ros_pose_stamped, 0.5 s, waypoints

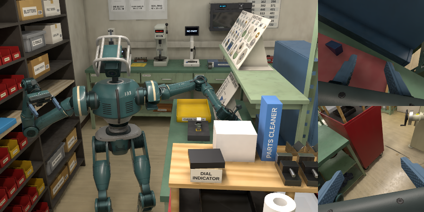R 290 -357 345, 71 48 -52, 57 -82 1, 110. L 280 751 113, -4 82 -57, 100 5 0, 54. Base. Camera 1779 -80 887, -92 18 -35, 20 98 -2
right_pose: {position: {x: 0.2903, y: -0.3567, z: 0.3452}, orientation: {x: -0.830, y: -0.262, z: -0.471, w: 0.141}}
right_gripper: {position: 0.1100}
left_pose: {position: {x: 0.2797, y: 0.7509, z: 0.1134}, orientation: {x: -0.610, y: -0.644, z: -0.319, w: 0.334}}
left_gripper: {position: 0.0538}
base: {forward: 0.0000, left: 0.0000, turn_left: 0.000}

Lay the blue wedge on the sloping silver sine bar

left_pose: {position: {x: 0.2468, y: 0.7826, z: 0.1030}, orientation: {x: -0.428, y: -0.821, z: -0.177, w: 0.335}}
